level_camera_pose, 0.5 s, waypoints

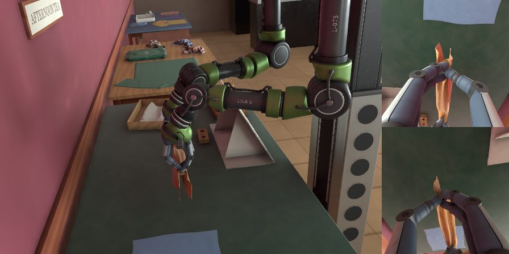R -84 576 1128, 2 100 0, 100 -2 6, 0, tips 0 -16 143, 12 -2 143, -12 -5 144. L -73 575 945, 2 100 0, -100 2 -6, 0, tips 0 6 143, 12 -2 146, -12 -5 143. Base. Camera 743, -3 42 90, 100 7 0
R479644532502600500600498506000t500500500i500500500m500500500 L482644486502600500400502494000t500500500i500500500m500500500 B500500500

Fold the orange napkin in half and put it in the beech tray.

R480644531501600500600499506000t500511495i500494496m500490494 L483644485501600500400501494000t500488494i500516492m500504498 B500472499
